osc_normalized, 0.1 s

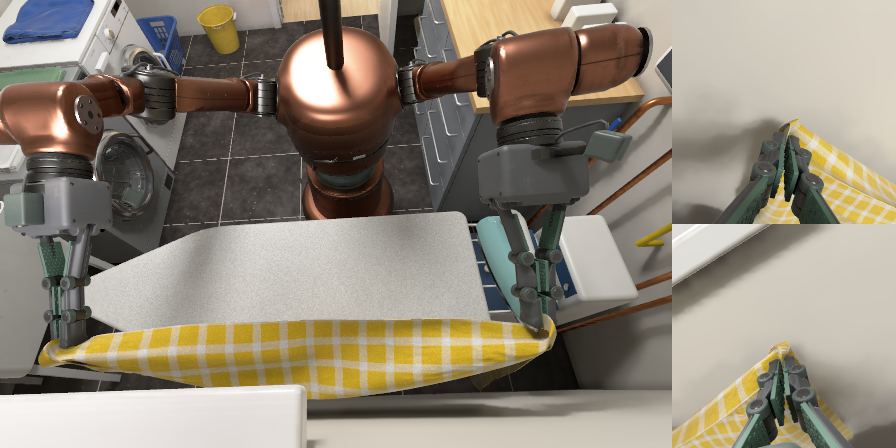R 888 -335 1339, 90 0 -44, -11 -97 -21, 2. L 889 226 1340, 88 0 -47, 5 -99 9, 2. Camera 964 22 1730, -45 -5 -89, 3 100 -7

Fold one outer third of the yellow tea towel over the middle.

[0.000, 0.000, 0.000, 0.000, 0.000, 0.000, 1.00, 0.000, 0.000, 0.000, 0.000, 0.000, 0.000, 1.00]
